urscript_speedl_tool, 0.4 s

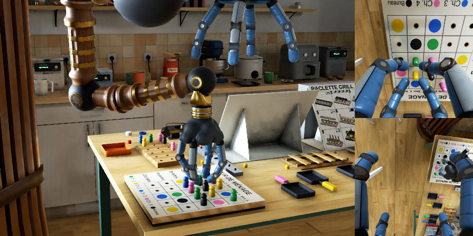R 148 74 965, 0 100 0, 32 0 95, 195, tips 0 -110 179, 109 0 179, 0 109 179, -109 0 179. L 71 451 1190, 0 100 0, -91 0 42, 38, tips 0 29 179, 29 0 179, 0 -29 179, -28 0 179. Camera 551, 0 23 97, 100 0 0

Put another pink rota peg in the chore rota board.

speedl(in_tool([0.001, 0.002, 0.000, 0.00, 0.00, 0.00]), a=5) # right
rq_move(0) # right
set_thumb([0.000, 0.000, 0.000]) # right
set_index([0.000, 0.000, 0.000]) # right
set_middle([0.000, 0.000, 0.000]) # right
set_ring([0.000, 0.000, 0.000]) # right
speedl(in_tool([-0.195, 0.135, -0.006, 0.00, 0.00, 0.00]), a=5) # left
rq_move(205) # left
set_thumb([0.000, 0.000, 0.000]) # left
set_index([0.000, 0.000, 0.000]) # left
set_middle([0.000, 0.000, 0.000]) # left
set_ring([0.000, 0.000, 0.000]) # left
